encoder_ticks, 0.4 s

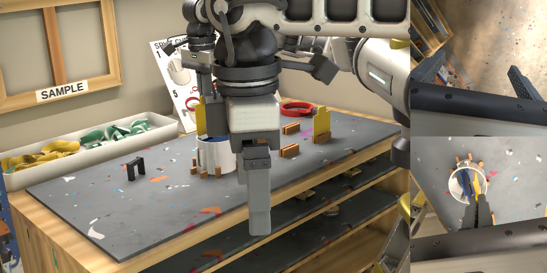R joints 76 73 -56 106 -88 111 -5, 391 -377 1043, 0 0 -100, 60 -80 0, 2. L joints -16 122 33 111 123 -90 35, 358 317 1119, 0 0 -100, 0 100 0, 110. Torso joints 407. Base. Camera 410 838 1377, -1 -94 -33, -100 3 -7
2914,2878,1414,3251,1045,3314,1993,2,1862,3435,2421,3314,3449,1021,2449,110,407,0,0,2048

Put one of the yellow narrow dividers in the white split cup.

2900,2883,1409,3257,1039,3296,1992,0,1862,3435,2421,3314,3449,1021,2448,110,407,0,0,2048
